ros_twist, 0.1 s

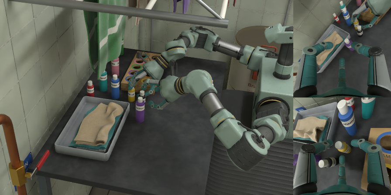R 608 95 58, 62 45 -65, -16 -73 -66, 55, tips 0 -36 147, 30 17 146, -31 18 147. L 492 265 171, 74 -36 -57, -43 -90 0, 54, tips 0 35 147, 30 -17 146, -30 -18 147. Base. Camera 225 1485 1027, 19 -80 -57, -97 -25 3

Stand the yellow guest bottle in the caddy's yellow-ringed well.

right_twist: {linear: {x: 0.009, y: 0.011, z: -0.016}, angular: {x: 0.00, y: 0.00, z: 0.00}}
right_gripper: {position: 0.052}
right_thumb: {thumb_x: 0.000, thumb_y: 0.025, thumb_z: -0.005}
right_index: {index_x: -0.014, index_y: -0.001, index_z: -0.001}
right_middle: {middle_x: 0.020, middle_y: -0.014, middle_z: -0.005}
left_twist: {linear: {x: 0.000, y: 0.000, z: 0.000}, angular: {x: 0.00, y: 0.00, z: 0.00}}
left_gripper: {position: 0.054}
left_thumb: {thumb_x: 0.000, thumb_y: 0.000, thumb_z: 0.000}
left_index: {index_x: 0.000, index_y: 0.000, index_z: 0.000}
left_middle: {middle_x: 0.000, middle_y: 0.000, middle_z: 0.000}
cmd_vel: {linear: {x: 0.000, y: 0.000}, angular: {z: 0.00}}
